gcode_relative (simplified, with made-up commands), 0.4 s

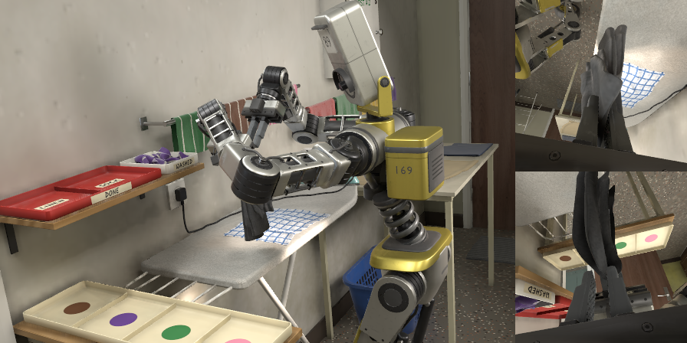R 318 187 1214, 5 64 -77, -100 4 -3, 16. L 313 243 1147, 0 -54 -84, 100 0 0, 9. Base. Camera -568 1483 1513, 55 -80 -24, -84 -54 -10

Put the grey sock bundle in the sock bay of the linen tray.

T1 G91 G1 X0.4 Y-1.0 Z0.5
T2 G91 G1 X0.0 Y0.0 Z0.0 A0.0 B0.0 C0.0 S7.4
